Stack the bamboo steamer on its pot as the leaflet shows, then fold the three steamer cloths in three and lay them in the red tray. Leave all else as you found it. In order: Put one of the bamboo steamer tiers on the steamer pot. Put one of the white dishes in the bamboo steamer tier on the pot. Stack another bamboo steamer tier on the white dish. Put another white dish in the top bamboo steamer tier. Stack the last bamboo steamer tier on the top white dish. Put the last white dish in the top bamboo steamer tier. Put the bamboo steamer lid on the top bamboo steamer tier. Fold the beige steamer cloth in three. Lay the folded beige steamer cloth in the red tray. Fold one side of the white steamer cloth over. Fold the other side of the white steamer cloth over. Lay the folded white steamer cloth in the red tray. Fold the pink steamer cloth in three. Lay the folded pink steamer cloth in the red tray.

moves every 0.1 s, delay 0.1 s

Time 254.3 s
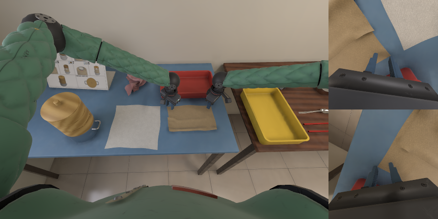C555 R570687383500600500432500427031e660567321 L507686380500600500427500568032e401563362 E500555

R498505500 L499506498
R499504500 L500503499
R499503499 L499502499
R499502498 L498502498
R499503498
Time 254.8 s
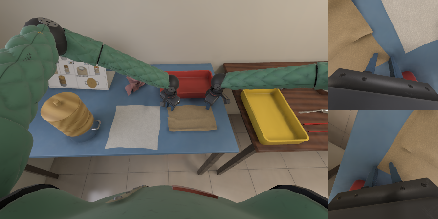C555 R569689383500600500432500427032e659569322 L507689380500600500427500568032e402565362 E500555

L499500499
hold
hold
R499503497500500500495 L500500498500499500495
R498502496
R497503495500500500493 L501501497500500500493
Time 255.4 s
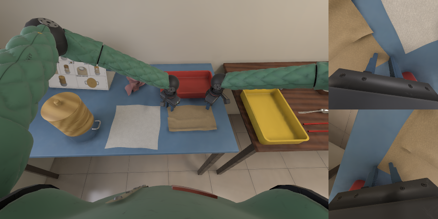C555 R569689384500600500432500426031e659569322 L507689380500600500426500568032e402566363 E500555

R497503496500500500493 L501501497500500500493
R498503496500500500493 L501501497
R498503495500500500493 L501501497500500500493e508502502
R498503495 L501501497e508502502
R499503496500500500495 L501501497500500500496e506505501
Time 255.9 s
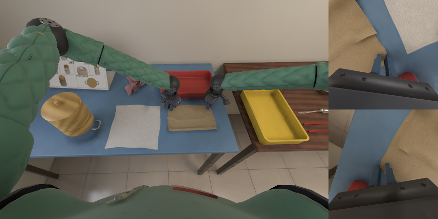C555 R568689383499600501432500426014e659569322 L508689379500600500426500568013e403565363 E500555

R498503495 L501501496
R498503495500500499497 L501501496500500500497
R498503495 L502501496
R499503496499500500504 L502501497500501500505
L501501497
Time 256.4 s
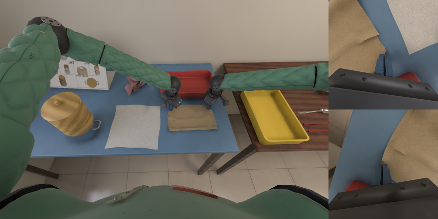C555 R567689382500600501432501426003e659569322 L509689378500600500426500567002e404565363 E500555

hold
R499503497500500500497 L499501498500500500497
hold
L500501499
hold
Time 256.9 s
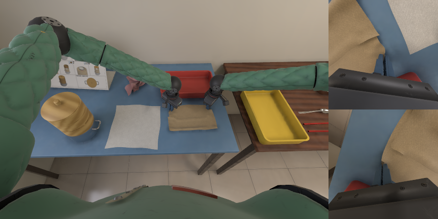C555 R567689381499600501432500426001e659569322 L509689378500600500427500568002e404565363 E500555

hold
hold
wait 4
R500498496501497500500 L499496497502502500500
R501494494502494500500 L499492495503505500500
R501490493503494500500 L500489494503507501500
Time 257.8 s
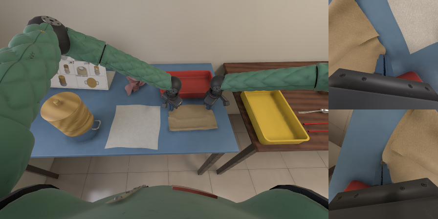C555 R567688380499600501435501424001e659569321 L510688377500600502428499570002e404564363 E500555

R499488493503494500500 L500488493503507501500
R498488493504492499500e500494501 L500488492504508500500
R499489494504491499500 L498489493504509501500
R499490493504490499500 L498490493504509501500
R499492491504490499500 L499492492504509501500
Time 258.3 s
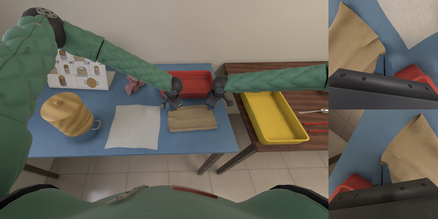C555 R567683377499600509448507415001e663565318 L510682374499600509441492580002e404558364 E500555

R499493490505490499500 L500493490504510501500
R500494490505490499500 L500493489505511502500e508493502
R500495490504491499500 L499494490505510502500e510492503
R498495489504490498500 L499495490504509502500
R499497488504490498500 L499497489503509502500
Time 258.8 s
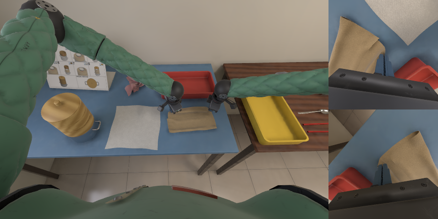C555 R567681372499599516463514408001e666563315 L510679370499599517456484588002e406553364 E500555

R499494489505491498500e503496497 L500494491504510502500
R500497488505491498500e502496498 L500498489504510502500
R499496489504491499500e502499497 L500497489505509502500
R500497493502494499500 L499497493503505501500
L499498497
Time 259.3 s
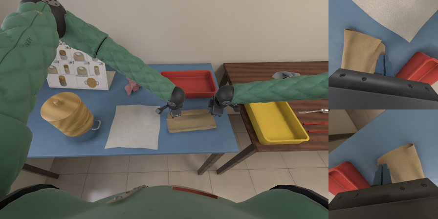C555 R567679367498597524480523405001e669563311 L510678365499597524472476593002e409551365 E500555

R499499499
hold
L499499499500501500500
L499499499
hold
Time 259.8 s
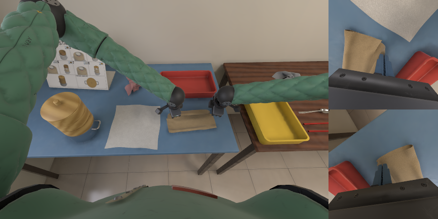C555 R567679367498597524481523405001e669563310 L510678364499597524473476593002e409550365 E500555

hold
hold
R499499499501499500500 L499499498
R498499494503494499500 L499499494502502501500
R497498489506490497500 L500499490504503502500
R498498488507487497500 L500499488504504502500
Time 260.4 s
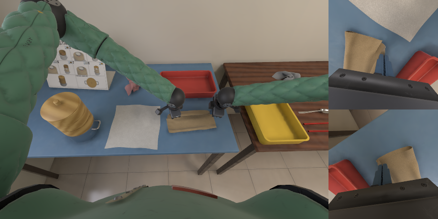C555 R567679365498596528489528405001e670563309 L510678362498596527476473593002e411550365 E500555

R498499489507487497500 L500499488504505502500
R498500489507488497500 L500499488504505502500
R498501490506489498500 L499500487503504503500e504510501
R499502491506493499500 L498500488503504503500e499515500
R499503491506497500500 L499500489504504502500e499515500
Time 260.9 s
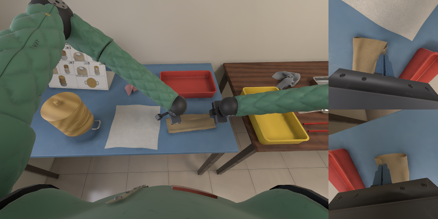C555 R566680360495592539509539408001e672565305 L510678356496594533485467593002e413554366 E500555

R500504490506499500500 L500500490505504502500e505510501
R500504490507500500500 L500500490505503502500
R500506490506500501500 L500501489505502502500
R500507491505500501500 L500503489505501501500
R501507492505500500500 L500504490506500501500
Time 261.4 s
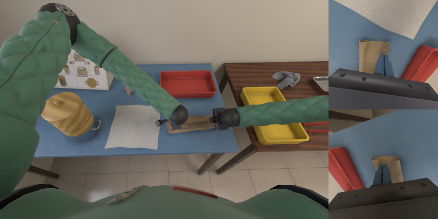C555 R567683356494588548509548413001e674570301 L510679352495591541491459591002e416557367 E500555

R500506493505500500500 L499504492506500501500
R500503496 L500505491506500500500e508515500
R499501498502500500500 L501506491506500500500e504521499
R499499499501500500500 L500507492505500500500e501525497
L500507493504500500500e499526496
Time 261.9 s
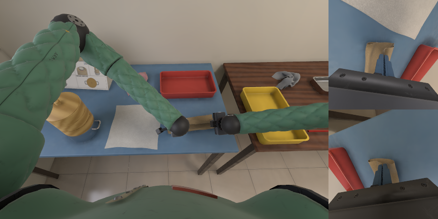C555 R567686354494585553509553416001e675573299 L511683348494586550491450586002e420564367 E500555

L499504495503500500500
hold
hold
hold
R499497499500500500514 L499498499500500500514
R499496499e498495505 L499497499
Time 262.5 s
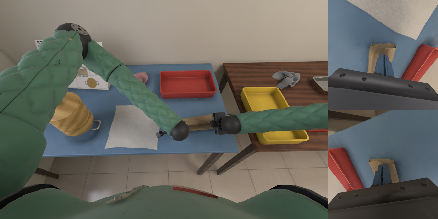C555 R567685354494585553509553416001e675573299 L511684346494585553491447584002e420571366 E500555

R498496499e498496505 L500496498
R498496498500500500508 L500497498500500500507
L499497498
R499496498500500500505 L499497497500500500505
R499495495 L499496495
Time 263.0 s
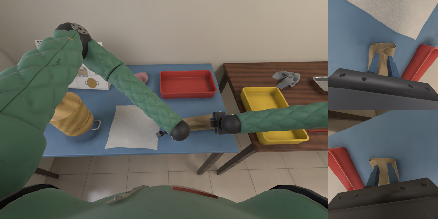C555 R567684353493585552509553416023e675572299 L511684346494585553491447584023e420570366 E500555

R500494492500500499503 L499495493501500500503
R501494489 L499494491
R501495488500500500503 L499494488500500500504
R501495487 L500495488
R500494487 L501495488
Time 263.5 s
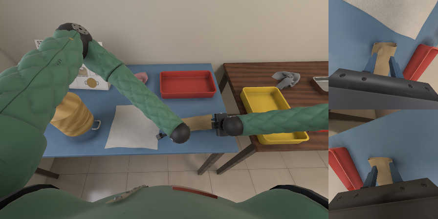C555 R568682349494585552509553416034e677572295 L511681341494585553491447584035e421571366 E500555

R500492489497500500500e503498494 L501492489497500500500
R500488489493500499500e504498492 L501489489493500499500
R500484489489500498500 L500485489489500499500
R500481488486500498505 L499481488486500499504e483483500
R500478488485500498500 L500478489485500498500e481482499
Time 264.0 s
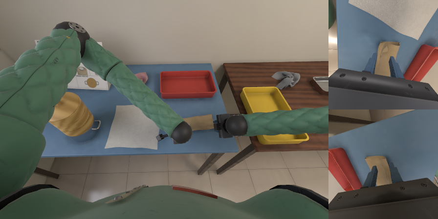C555 R568677343495590544510544411034e679570292 L512677336495589544491455589035e418569366 E500555

R500480488486500498500 L500479489485500498497e481485498
R499487492491500499497 L500486492491500499500
L500495497497500499500
R500498499499500500500
hold
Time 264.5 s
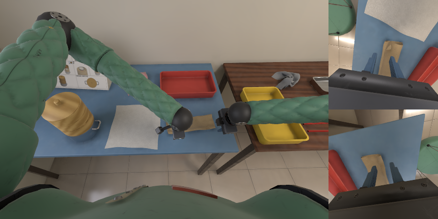C555 R569670339497597526510526404036e680563293 L512669332497596526490474596036e411562366 E500555

hold
hold
hold
hold
R498499499
hold
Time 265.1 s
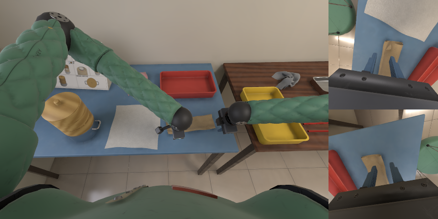C555 R569670339497597526510526404036e679563293 L512669332497596526490474596036e411562365 E500555

hold
hold
R499500503499508501500 L498500501499492499500
R500501506497515502505 L496502504498485498505
R499502507496518502500 L496503506497483497500
R498502507497518503500 L497502506498483496500
